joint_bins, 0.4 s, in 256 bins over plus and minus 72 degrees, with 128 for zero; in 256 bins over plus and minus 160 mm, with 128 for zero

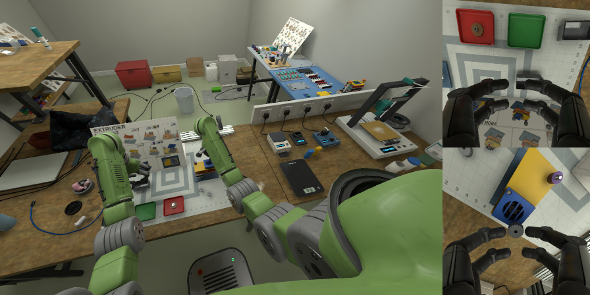R joints -12 20 24 68 118 139 103, 589 -125 109, 8 -12 -99, 84 55 0, 27, tips 19 -22 130, 18 21 130, -18 16 129, -18 -17 129. L joints 8 3 55 56 121 149 21, 543 251 139, 0 -4 -100, 2 100 -4, 22, tips 18 19 131, 18 -19 131, -18 -19 131, -18 19 131. Torso joints 847. Base. Camera 108 -21 789, 60 -19 -78, -29 -96 0

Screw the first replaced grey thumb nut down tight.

131 120 140 124 150 113 48 58 128 128 129 128 128 128 128 129 128 128 127 129 128 128 128 128 128 128 128 45 128 128 128 128 128 128 128 128 128 128 128 128 128 128 128 128
